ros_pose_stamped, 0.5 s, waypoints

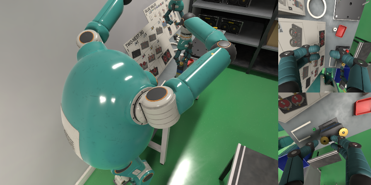R 474 70 997, -1 1 -100, 100 -1 -1, 32, tips 0 -25 146, 12 23 147, -12 24 147. L 587 263 1110, -2 0 -100, 37 -93 0, 22, tips 0 20 129, 12 -19 130, -12 -19 130. Base. Camera -222 -502 1619, 40 59 -70, 80 -60 -4
right_pose: {position: {x: 0.4737, y: 0.0701, z: 0.9973}, orientation: {x: -0.711, y: -0.703, z: -0.001, w: 0.009}}
right_gripper: {position: 0.0317}
right_thumb: {thumb_x: 0.0000, thumb_y: -0.0251, thumb_z: 0.1457}
right_index: {index_x: 0.0115, index_y: 0.0234, index_z: 0.1469}
right_middle: {middle_x: -0.0115, middle_y: 0.0240, middle_z: 0.1465}
left_pose: {position: {x: 0.5873, y: 0.2632, z: 1.1101}, orientation: {x: -0.982, y: -0.189, z: 0.008, w: 0.000}}
left_gripper: {position: 0.0219}
left_thumb: {thumb_x: 0.0000, thumb_y: 0.0203, thumb_z: 0.1292}
left_index: {index_x: 0.0115, index_y: -0.0187, index_z: 0.1303}
left_middle: {middle_x: -0.0115, middle_y: -0.0187, middle_z: 0.1303}
base: {forward: 0.0000, left: 0.0000, turn_left: 0.000}

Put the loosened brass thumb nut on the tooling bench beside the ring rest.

right_pose: {position: {x: 0.4751, y: 0.0721, z: 0.9936}, orientation: {x: -0.973, y: -0.230, z: 0.003, w: 0.007}}
right_gripper: {position: 0.0314}
right_thumb: {thumb_x: 0.0000, thumb_y: -0.0250, thumb_z: 0.1458}
right_index: {index_x: 0.0115, index_y: 0.0233, index_z: 0.1470}
right_middle: {middle_x: -0.0115, middle_y: 0.0239, middle_z: 0.1465}
left_pose: {position: {x: 0.5872, y: 0.2632, z: 1.1108}, orientation: {x: -0.982, y: -0.189, z: 0.008, w: 0.000}}
left_gripper: {position: 0.0224}
left_thumb: {thumb_x: 0.0000, thumb_y: 0.0200, thumb_z: 0.1290}
left_index: {index_x: 0.0115, index_y: -0.0183, index_z: 0.1302}
left_middle: {middle_x: -0.0115, middle_y: -0.0183, middle_z: 0.1302}
base: {forward: -0.0001, left: -0.0001, turn_left: 0.000}
